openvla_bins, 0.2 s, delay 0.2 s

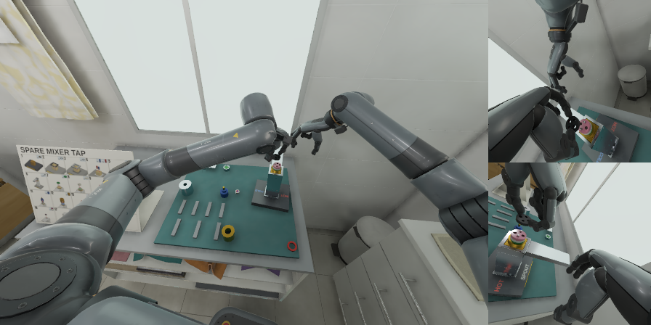R 239 -60 649, 0 74 68, -78 -42 46, 65, tips 17 6 123, 27 87 125, 6 88 124, -13 41 67. L 107 -22 565, 0 73 68, -64 52 -57, 12, tips 16 -27 108, 26 -64 109, 6 -45 63, -14 -42 57. Base. Head 15 43. Camera 599, 0 -74 -68

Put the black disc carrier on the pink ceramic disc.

128 128 128 128 128 128 173 128 128 128 128 128 128 128 128 128 128 128 128 128 131 131 128 125 125 0 128 128 128 128 128 128 128 128 128 128 128 128 128 128 128 128 128
